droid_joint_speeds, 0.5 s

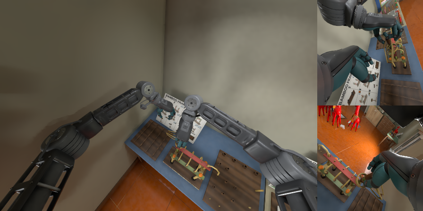R joints 72 29 -75 83 108 -103 -105, 473 -99 373, 4 1 -100, -95 32 -3, 38, tips 16 20 125, 24 74 126, 6 73 126, -10 40 66. L joints 74 20 -70 69 97 -71 -48, 596 0 402, 0 0 -100, 1 100 0, 34, tips 15 -22 124, 24 -72 126, 7 -72 125, -10 -40 66. Torso joints 515. Base. Camera 237 7 926, 64 6 -76, 9 -100 0

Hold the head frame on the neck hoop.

[0.28, 0.21, -0.04, 0.30, 0.33, -0.05, 0.20, 0.60, 0.000, 0.000, 0.000, 0.000, 0.000, 0.000, 0.000, 0.000, 0.000, 0.000, 0.000, 0.000, 0.00, 0.00, 0.00, 0.01, 0.00, 0.00, 0.01, 0.64, 0.000, 0.000, 0.000, 0.000, 0.000, 0.000, 0.000, 0.000, 0.000, 0.000, 0.000, 0.000, -0.003, 0.000, 0.000, 0.000]
